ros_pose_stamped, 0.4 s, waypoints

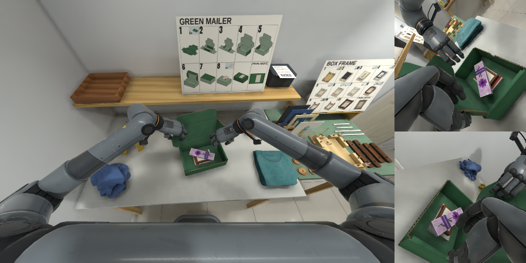R 478 -122 135, 16 3 -99, -18 98 0, 42, tips 17 17 124, 26 76 125, 6 76 125, -15 77 121. L 486 102 181, 21 2 -98, -10 100 0, 26, tips 17 -26 124, 25 -67 124, 6 -70 124, -14 -64 121. Base. Head 0 53. Camera 124 0 714, 60 0 -80, 0 -100 0
right_pose: {position: {x: 0.4783, y: -0.1222, z: 0.1351}, orientation: {x: -0.089, y: 0.993, z: 0.008, w: 0.082}}
right_gripper: {position: 0.0424}
right_thumb: {thumb_x: 0.0165, thumb_y: 0.0171, thumb_z: 0.1236}
right_index: {index_x: 0.0262, index_y: 0.0759, index_z: 0.1248}
right_middle: {middle_x: 0.0056, middle_y: 0.0760, middle_z: 0.1248}
right_ring: {ring_x: -0.0153, ring_y: 0.0768, ring_z: 0.1208}
left_pose: {position: {x: 0.4864, y: 0.1024, z: 0.1806}, orientation: {x: -0.048, y: 0.993, z: 0.003, w: 0.106}}
left_gripper: {position: 0.0256}
left_thumb: {thumb_x: 0.0167, thumb_y: -0.0261, thumb_z: 0.1236}
left_index: {index_x: 0.0253, index_y: -0.0665, index_z: 0.1242}
left_middle: {middle_x: 0.0056, middle_y: -0.0700, middle_z: 0.1241}
left_ring: {ring_x: -0.0141, ring_y: -0.0641, ring_z: 0.1214}
base: {forward: 0.0000, left: 0.0000, turn_left: 0.000}
head: {pan: 0.000, tilt: 0.926}

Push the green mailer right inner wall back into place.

right_pose: {position: {x: 0.4803, y: -0.1415, z: 0.0682}, orientation: {x: -0.139, y: 0.988, z: 0.011, w: 0.070}}
right_gripper: {position: 0.0328}
right_thumb: {thumb_x: 0.0176, thumb_y: 0.0264, thumb_z: 0.1226}
right_index: {index_x: 0.0261, index_y: 0.0713, index_z: 0.1238}
right_middle: {middle_x: 0.0056, middle_y: 0.0734, middle_z: 0.1237}
right_ring: {ring_x: -0.0152, ring_y: 0.0724, ring_z: 0.1208}
left_pose: {position: {x: 0.4866, y: 0.1026, z: 0.1806}, orientation: {x: -0.049, y: 0.993, z: 0.003, w: 0.106}}
left_gripper: {position: 0.0245}
left_thumb: {thumb_x: 0.0168, thumb_y: -0.0279, thumb_z: 0.1235}
left_index: {index_x: 0.0253, index_y: -0.0667, index_z: 0.1243}
left_middle: {middle_x: 0.0056, middle_y: -0.0706, middle_z: 0.1235}
left_ring: {ring_x: -0.0145, ring_y: -0.0644, ring_z: 0.1213}
base: {forward: 0.0001, left: 0.0000, turn_left: 0.000}
